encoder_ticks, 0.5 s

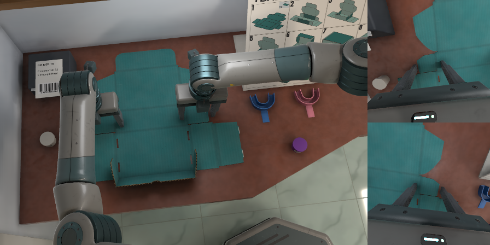R joints 68 0 -88 66 -110 80 -94, 636 96 14, 1 4 -100, -33 -94 -4, 80. L joints 60 34 -62 60 66 -86 2, 723 348 14, -2 -4 -100, -33 -94 4, 80. Torso joints 834. Base. Camera 299 308 1072, 29 -15 -94, -44 -90 0
2825,2049,1041,2795,793,2960,978,80,2729,2430,1340,2735,2799,1071,2073,80,834,0,0,2048

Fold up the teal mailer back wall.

2823,2076,1040,2866,747,2915,1025,80,2708,2454,1377,2765,2844,1090,2060,80,833,0,0,2048
